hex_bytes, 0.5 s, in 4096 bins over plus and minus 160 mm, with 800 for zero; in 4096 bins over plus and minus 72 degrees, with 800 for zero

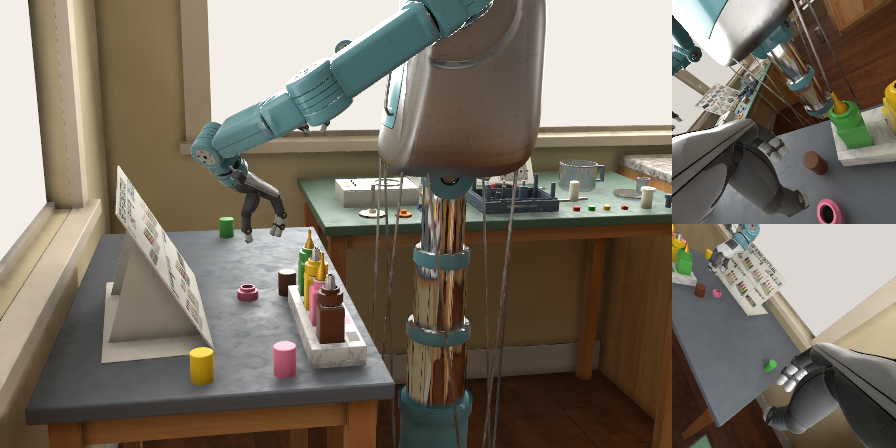R -55 310 2113, 0 100 0, -87 0 -49, 35, tips 16 22 124, 21 72 126, 4 72 125. L -148 447 1552, 1 100 0, -73 0 -68, 55, tips 15 -12 125, 21 -82 125, 4 -82 126. Base. Camera 588, 0 26 96, 100 -1 0

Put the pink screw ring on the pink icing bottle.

800800800800800800A1F80080080080080080080080080071F912ABA8027F63F16BC800800800800800800800800800800800800
